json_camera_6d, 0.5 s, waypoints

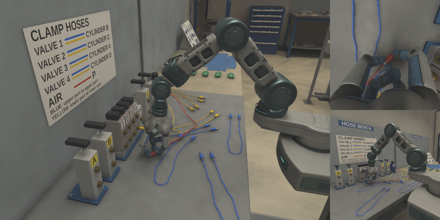R -32 159 960, -7 91 41, -61 -36 70, 5, tips 0 -13 158, 41 0 158, 0 11 158, 23 0 99. Base. Camera 606, -1 -89 -46
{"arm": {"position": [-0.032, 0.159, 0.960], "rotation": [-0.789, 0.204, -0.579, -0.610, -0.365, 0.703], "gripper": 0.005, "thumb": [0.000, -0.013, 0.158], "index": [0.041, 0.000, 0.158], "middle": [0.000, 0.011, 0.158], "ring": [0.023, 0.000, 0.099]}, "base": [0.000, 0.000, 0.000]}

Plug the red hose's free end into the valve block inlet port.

{"arm": {"position": [-0.031, 0.160, 0.961], "rotation": [-0.790, 0.212, -0.575, -0.610, -0.363, 0.704], "gripper": 0.000, "thumb": [0.000, -0.005, 0.154], "index": [0.040, 0.000, 0.156], "middle": [0.000, -0.003, 0.151], "ring": [0.023, 0.000, 0.099]}, "base": [0.000, 0.000, 0.000]}
